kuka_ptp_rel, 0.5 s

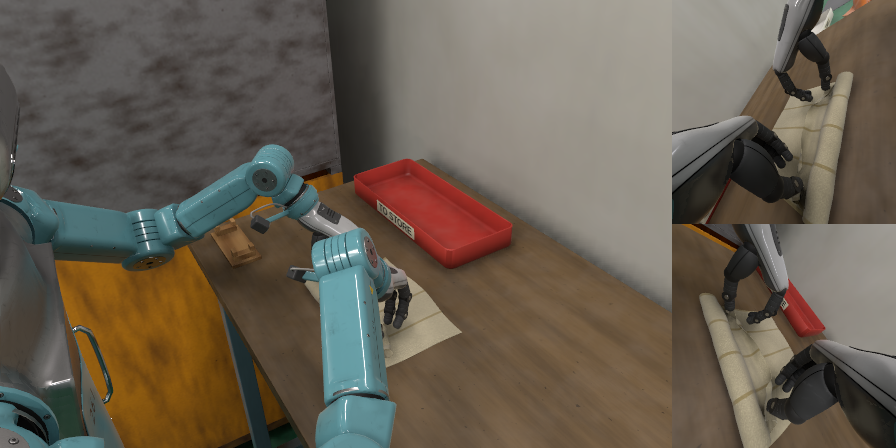R joints 69 10 -60 90 37 -80 34, 560 27 914, 0 0 -100, 87 49 0, 21, tips 15 29 124, 21 65 125, 4 64 125. L joints 51 30 -29 101 50 -84 -1, 560 176 916, 0 0 -100, -80 60 0, 25, tips 16 -25 125, 21 -65 125, 4 -64 125. Torso joints 269. Base. Camera 224 -611 1547, 33 78 -52, 89 -44 -9

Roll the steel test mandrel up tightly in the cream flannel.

R: PTP_REL {A1 -0.08, A2 -0.39, A3 -2.75, A4 10.49, A5 -9.42, A6 -6.56, A7 13.38}
R: GRIP(20.1)
L: PTP_REL {A1 3.72, A2 1.42, A3 2.38, A4 0.77, A5 -2.12, A6 -5.00, A7 7.68}
L: GRIP(19.7)
L: SET_thumb({thumb_x 0.3, thumb_y -2.4, thumb_z 0.0})
